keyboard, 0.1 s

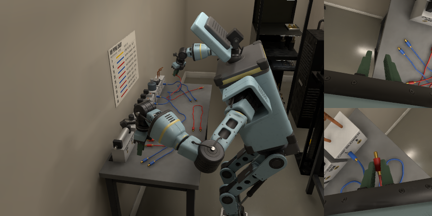R 75 803 2022, -28 91 30, 73 0 68, 14. L -123 729 948, -16 99 4, 21 0 98, 28. Base. Camera 916, -2 48 88, 100 4 0

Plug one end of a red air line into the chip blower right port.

R> a8 f7 w1 q6 x13
